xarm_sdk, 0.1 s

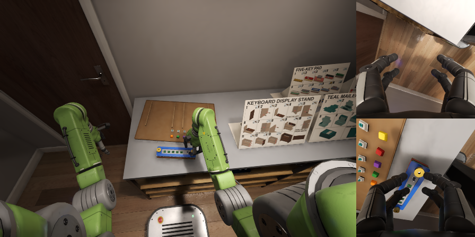R 422 -108 84, -4 13 -99, -94 -34 0, 32, tips 18 -24 147, 18 24 147, -18 21 146, -18 -21 146. L 457 352 130, 0 1 -100, -91 -42 -1, 81, tips 18 52 147, 18 -45 147, -18 -45 147, -18 45 147. Base. Head -6 52. Camera 107 -7 763, 61 -6 -79, -10 -100 0
right.set_servo_cartesian([422.3, -108.1, 83.9, -179.8, 8.0, -70.3])
right.set_gripper_position(215)
right.move_thumb(18.4, -23.9, 146.5)
right.move_index(18.4, 24.0, 146.9)
right.move_middle(-18.4, 21.4, 145.9)
right.move_ring(-18.4, -21.3, 146.3)
left.set_servo_cartesian([457.1, 352.3, 130.2, -179.7, 0.5, -64.9])
left.set_gripper_position(544)
left.move_thumb(18.4, 51.9, 146.9)
left.move_index(18.4, -44.8, 146.8)
left.move_middle(-18.4, -44.8, 146.8)
left.move_ring(-18.4, 44.8, 146.9)
base.move(0.0, 0.0, 0.0)
head.move(-5.5, 52.1)

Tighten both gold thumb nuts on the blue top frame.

right.set_servo_cartesian([425.1, -108.8, 83.2, -179.8, 6.1, -46.7])
right.set_gripper_position(218)
right.move_thumb(18.4, -24.1, 146.1)
right.move_index(18.4, 23.9, 146.5)
right.move_middle(-18.4, 22.4, 146.1)
right.move_ring(-18.4, -22.3, 146.5)
left.set_servo_cartesian([458.5, 288.7, 119.7, -179.9, 0.1, -86.5])
left.set_gripper_position(423)
left.move_thumb(18.4, 42.9, 146.9)
left.move_index(18.4, -32.8, 146.8)
left.move_middle(-18.4, -32.8, 146.8)
left.move_ring(-18.4, 32.8, 146.9)
head.move(-5.6, 52.0)
